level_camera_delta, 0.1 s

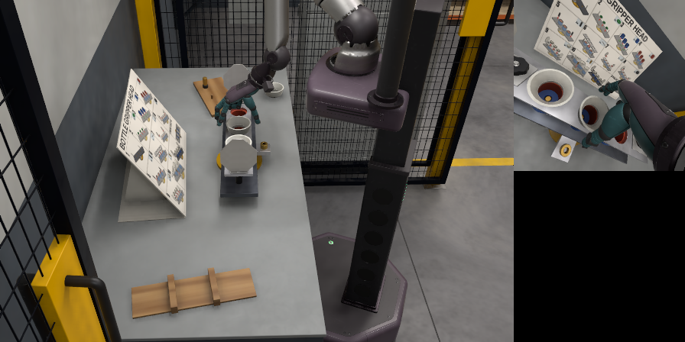R -55 873 1310, 0 100 0, -100 0 -2, 96, tips 15 -13 123, 24 106 124, 6 106 126, -10 41 66, -21 39 60. Base. Camera 1033, 0 63 77, 100 0 0

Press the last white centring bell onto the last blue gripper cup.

R500465500t500499500i500501500m500501500r500500500l500500500 B500500500
